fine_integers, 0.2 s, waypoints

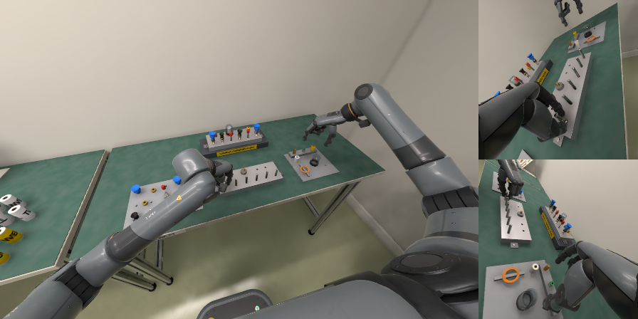R 568 -457 120, 1 4 -100, 68 73 3, 46, tips 17 4 124, 27 90 125, 6 44 75, -13 40 67. L 490 -51 48, 1 -2 -100, -75 66 -2, 3, tips 17 -32 124, 24 -58 125, 6 -44 68, -13 -41 61. Base. Head -14 45. Camera 130 -19 533, 69 -17 -71, -24 -97 0
56830,-45720,11968,-11541,-29191,-597,4580,1688,443,12387,2749,8988,12497,560,4356,7542,-1307,3990,6684,49024,-5091,4754,-12891,28604,-293,295,1665,-3178,12367,2450,-5835,12533,560,-4411,6820,-1334,-4137,6053,0,0,0,-2386,7837

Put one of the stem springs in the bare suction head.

58629,-45654,9845,-11954,-29120,-620,3132,1688,1643,12387,2649,7788,12497,560,4315,7557,-1306,3990,6673,49061,-5007,4839,-12767,28661,-290,627,1665,-2878,12367,2450,-6135,12533,560,-4410,6830,-1338,-4135,6062,-6,0,3,-2381,7839
